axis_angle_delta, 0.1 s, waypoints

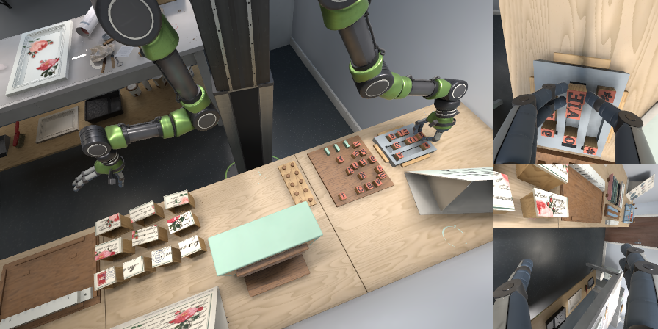R 217 -594 1083, 26 -72 -65, 22 -61 76, 126, tips 0 -75 146, 12 74 147, -12 74 147. L 153 759 907, -10 0 -99, 97 22 -10, 23, tips 0 21 145, 12 -19 147, -12 -20 146. Base. Camera 611 -22 1799, -46 -2 -89, 15 98 -10

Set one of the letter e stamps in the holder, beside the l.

right rotation: 0.25 0.27 0.93 0.3; index: 0.0 0.0 0.0; middle: 0.0 0.0 0.0
left position: 0.2 -0.1 -0.6; rotation: -0.11 0.99 0.00 2.9; gripper: 0.9; thumb: 0.0 -0.8 -0.2; index: 0.0 0.8 -0.2; middle: 0.0 0.5 -0.2
